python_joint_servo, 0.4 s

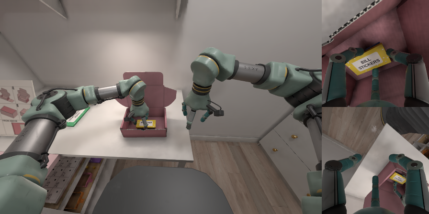R joints 101 32 -85 113 -118 119 128, 434 -120 160, 0 -1 -100, -6 100 -1, 72, tips 0 -45 147, 38 23 147, -38 22 147. L joints 85 30 -88 98 -130 110 125, 508 131 35, -1 0 -100, -6 100 0, 61, tips 0 37 146, 34 -19 146, -33 -19 146. Torso joints 255. Base. Camera 110 4 518, 74 3 -67, 5 -100 0
right.servo_j([1.759, 0.565, -1.490, 1.968, -2.059, 2.069, 2.230])
right.gripper.move(0.072)
right.move_thumb(0.000, -0.045, 0.147)
right.move_index(0.038, 0.023, 0.147)
right.move_middle(-0.038, 0.022, 0.147)
left.servo_j([1.486, 0.531, -1.528, 1.705, -2.263, 1.922, 2.181])
left.gripper.move(0.061)
left.move_thumb(0.000, 0.037, 0.146)
left.move_index(0.034, -0.019, 0.146)
left.move_middle(-0.033, -0.019, 0.146)
torso.move(0.255)
base.move(0.000, 0.000, 0.000)

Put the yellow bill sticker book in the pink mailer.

right.gripper.move(0.073)
right.move_thumb(0.000, -0.044, 0.147)
left.servo_j([1.474, 0.531, -1.530, 1.704, -2.270, 1.912, 2.184])
left.gripper.move(0.046)
left.move_thumb(0.000, 0.033, 0.145)
left.move_index(0.025, -0.017, 0.144)
left.move_middle(-0.024, -0.016, 0.144)
